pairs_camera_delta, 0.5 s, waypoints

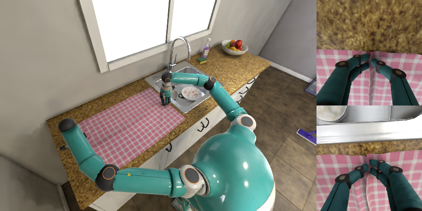R 46 -21 1090, -4 68 73, 64 58 -51, 0, tips 0 -10 147, 12 8 147, -12 7 148. L -413 251 818, -3 67 74, -63 -59 51, 2, tips 0 12 145, 12 -8 147, -12 -6 146. Camera 1722, 5 -67 -74

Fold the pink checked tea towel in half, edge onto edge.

R: position x=+0 y=+2 z=+2 rotation rx=-0.1 ry=+0.1 rz=-0.1 thumb thumb_x=+0 thumb_y=+21 thumb_z=-11 index index_x=+0 index_y=-16 index_z=-7 middle middle_x=+0 middle_y=-17 middle_z=-8 | L: position x=-1 y=+2 z=+2 rotation rx=-0.2 ry=+0.1 rz=+0.0 grip=-2 thumb thumb_x=+0 thumb_y=-3 thumb_z=+0 index index_x=+0 index_y=+4 index_z=+0 middle middle_x=+0 middle_y=+5 middle_z=+0
